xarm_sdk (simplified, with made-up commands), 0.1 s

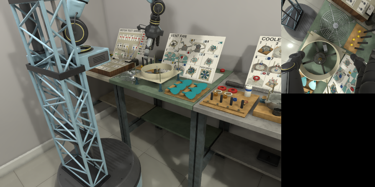R 457 -186 1005, 0 28 -96, 92 37 11, 143, tips 0 -85 177, 30 125 157, 0 82 179, -30 124 158. Camera -541 -923 1322, 68 58 -45, 61 -79 -8
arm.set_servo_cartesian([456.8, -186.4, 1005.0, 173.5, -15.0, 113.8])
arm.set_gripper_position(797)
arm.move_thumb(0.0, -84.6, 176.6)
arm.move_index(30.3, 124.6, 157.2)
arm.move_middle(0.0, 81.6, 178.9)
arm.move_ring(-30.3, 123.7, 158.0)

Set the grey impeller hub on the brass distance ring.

arm.set_servo_cartesian([456.4, -186.2, 997.3, 173.4, -14.9, 113.8])
arm.set_gripper_position(704)
arm.move_thumb(0.0, -76.0, 175.5)
arm.move_index(30.3, 123.9, 157.5)
arm.move_middle(0.0, 71.5, 177.8)
arm.move_ring(-30.3, 124.5, 157.4)
